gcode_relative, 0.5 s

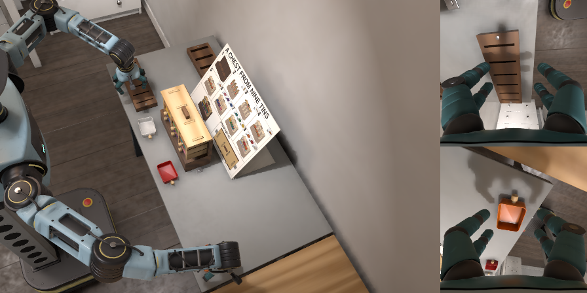R 489 -518 75, -5 20 -98, -94 -34 -3, 70, tips 19 -43 131, 19 43 131, -19 43 131, -19 -43 131. L 472 229 111, 8 13 -99, -99 10 -7, 71, tips 19 44 131, 19 -43 131, -19 -43 131, -19 43 131. Base. Camera 282 -779 1352, 27 43 -86, 91 -41 8

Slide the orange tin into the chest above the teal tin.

T1 G91 G1 X3.1 Y-12.9 Z-4.8 A-3.2 B0.3 C-9.6 S70.2
T2 G91 G1 X0.0 Y0.0 Z0.0 A0.0 B0.0 C0.0 S71.1
